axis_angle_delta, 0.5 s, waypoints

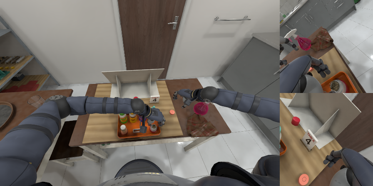R 480 -297 149, 0 0 -100, 94 35 0, 59, tips 15 10 124, 24 84 125, 7 84 125, -10 40 66, -21 39 60. L 362 -120 111, 0 0 -100, 0 100 0, 39, tips 15 -20 125, 24 -73 125, 7 -74 126, -10 -41 65, -22 -39 60. Base. Camera 127 -7 702, 63 -6 -77, -9 -100 0

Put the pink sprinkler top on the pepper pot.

right position: -0.3 1.7 -7.4; rotation: 0.01 0.01 -1.00 14.5; gripper: 5.6; thumb: 0.0 0.1 0.0; index: 0.0 -0.2 0.0; middle: 0.0 0.0 0.0; little: 0.0 0.0 0.0
left position: 1.4 5.0 8.0; rotation: -0.01 -0.02 1.00 7.8; gripper: 4.1; thumb: 0.0 0.1 0.0; index: 0.0 -0.1 0.0; middle: 0.0 -0.1 0.0; ring: 0.0 0.1 0.0; little: 0.0 0.0 0.0
base: 0.0 0.0 0.0
